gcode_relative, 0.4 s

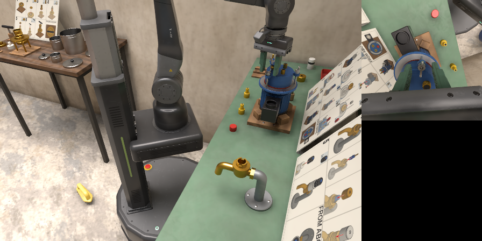R 398 -156 988, 0 0 -100, -59 81 0, 39. Base. Camera -49 -948 1459, 12 78 -61, 98 -20 -6

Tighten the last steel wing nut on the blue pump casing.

G91 G1 X-0.1 Y-0.3 Z-0.4 A-0.3 B0.2 C48.5 S38.8
